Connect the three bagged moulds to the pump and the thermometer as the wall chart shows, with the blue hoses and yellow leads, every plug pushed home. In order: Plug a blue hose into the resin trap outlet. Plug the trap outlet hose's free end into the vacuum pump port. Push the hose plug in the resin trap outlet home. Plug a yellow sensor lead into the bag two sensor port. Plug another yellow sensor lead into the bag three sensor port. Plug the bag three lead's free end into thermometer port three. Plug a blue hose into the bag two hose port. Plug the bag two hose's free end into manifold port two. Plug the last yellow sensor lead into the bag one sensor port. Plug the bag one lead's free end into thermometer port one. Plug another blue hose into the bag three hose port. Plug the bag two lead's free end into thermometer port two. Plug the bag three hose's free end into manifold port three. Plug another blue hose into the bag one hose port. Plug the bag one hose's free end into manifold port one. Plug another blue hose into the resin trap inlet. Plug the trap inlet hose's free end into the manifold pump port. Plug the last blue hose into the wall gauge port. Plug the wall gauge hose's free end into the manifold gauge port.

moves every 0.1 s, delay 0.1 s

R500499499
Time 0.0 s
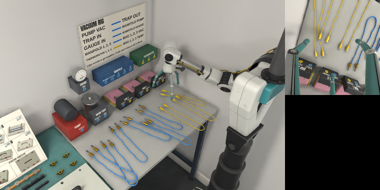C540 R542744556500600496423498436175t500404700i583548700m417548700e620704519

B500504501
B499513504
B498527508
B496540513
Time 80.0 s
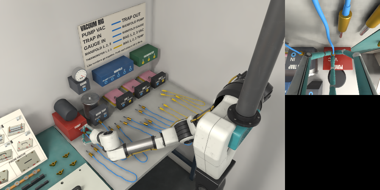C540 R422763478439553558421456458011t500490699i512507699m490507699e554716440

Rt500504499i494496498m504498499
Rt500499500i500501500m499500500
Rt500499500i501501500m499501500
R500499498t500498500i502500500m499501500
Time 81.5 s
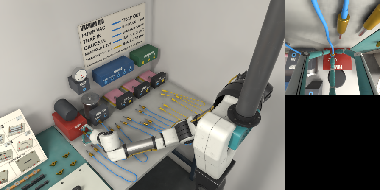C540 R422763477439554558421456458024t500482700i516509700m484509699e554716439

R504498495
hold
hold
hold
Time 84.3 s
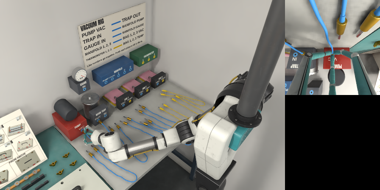C540 R423763476439554558421456458006t500491700i509504700m492504700e555716440

hold
hold
R495500506
R494500507
hold
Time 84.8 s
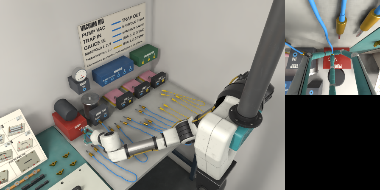C540 R423763476439554558421456458006t500491700i509504700m492504700e555716440

R494500507
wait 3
R494501507
R493501508
hold
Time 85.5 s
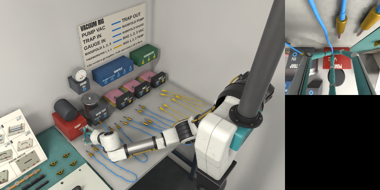C540 R423763476439554558421456458006t500491700i509503700m492504700e554716440

R493501508
hold
hold
hold
hold
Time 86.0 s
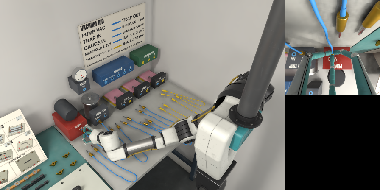C540 R422763477439554558421456458006t500491700i509503700m492504700e553715440

R495501506
R495501507
hold
R495501506
hold
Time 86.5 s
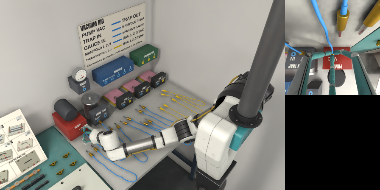C540 R422763478439554558421456458006t500491700i509503700m492504700e553715440

hold
hold
R496501505
R495501506
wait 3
R494500507
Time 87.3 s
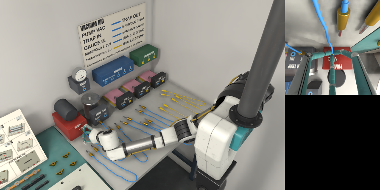C540 R421763478439554558421456458006t500491700i509503700m492504700e553715440

R493500507
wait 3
R496501505
R498501503
R500501502
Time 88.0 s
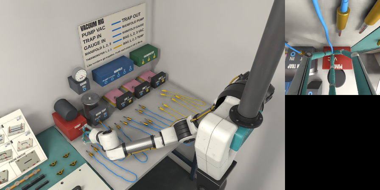C540 R421763478439554558420456458006t500490700i509503700m492504700e552715440

R501501500
hold
hold
hold
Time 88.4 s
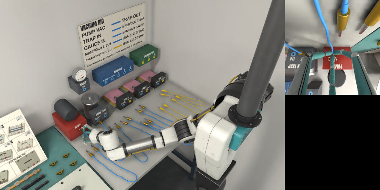C540 R421763478439554558421456458005t500491700i508504700m492504700e553715440

R501500499
R502500498
hold
hold
Rt500509497i487493495m512493495
